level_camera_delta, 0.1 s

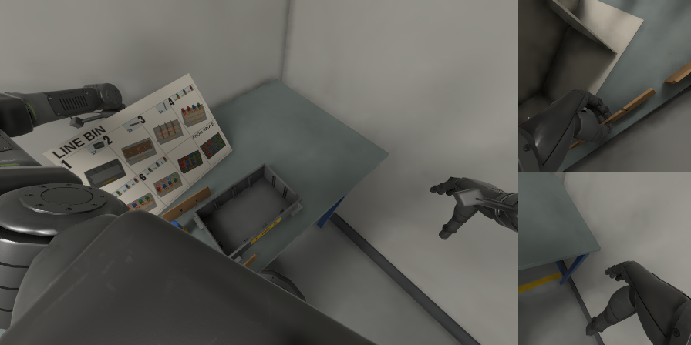R 421 444 194, 0 100 0, 33 0 95, 96, tips 15 -12 123, 21 106 124, 4 106 125, -13 107 122, -28 104 102. L -436 578 525, -22 82 54, -52 -56 64, 5, tips 16 -37 125, 23 -57 125, 6 -57 125, -10 -40 66, -21 -39 60. Base. Head 28 56. Camera 1475, 0 83 56, 100 0 0

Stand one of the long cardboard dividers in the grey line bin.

R500500500500500500500 L500494500500500500495t500496500i500504500m500505500l500500500 B500500500
